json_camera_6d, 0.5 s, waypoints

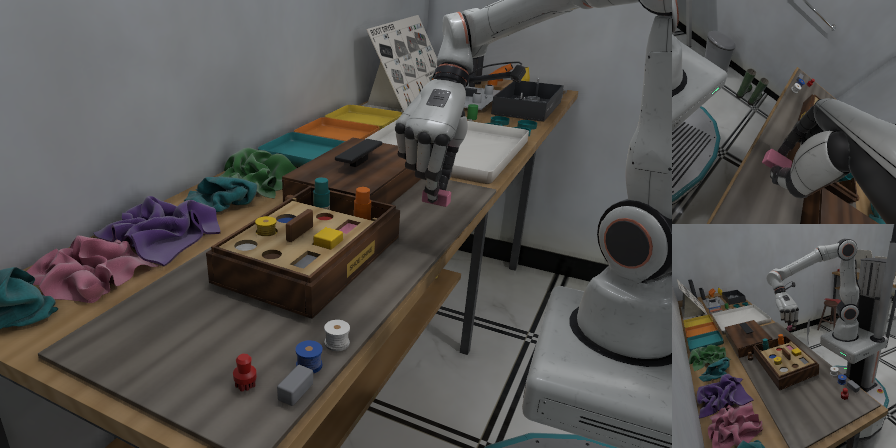R 188 -66 1106, -1 90 44, -50 38 -78, 8, tips 21 46 176, 22 87 178, 10 63 90, -14 58 81, -31 59 73. Camera 536, 1 -90 -44
{"arm": {"position": [0.188, -0.066, 1.106], "rotation": [0.868, 0.232, -0.439, -0.496, 0.379, -0.781], "gripper": 0.008, "thumb": [0.021, 0.046, 0.176], "index": [0.022, 0.087, 0.178], "middle": [0.010, 0.063, 0.090], "ring": [-0.014, 0.058, 0.081], "little": [-0.031, 0.059, 0.073]}}

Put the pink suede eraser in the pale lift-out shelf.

{"arm": {"position": [0.164, -0.110, 1.069], "rotation": [0.724, 0.308, -0.617, -0.689, 0.316, -0.652], "gripper": 0.000, "thumb": [0.022, 0.051, 0.175], "index": [0.022, 0.081, 0.176], "middle": [0.010, 0.064, 0.089], "ring": [-0.014, 0.061, 0.079], "little": [-0.030, 0.059, 0.073]}}
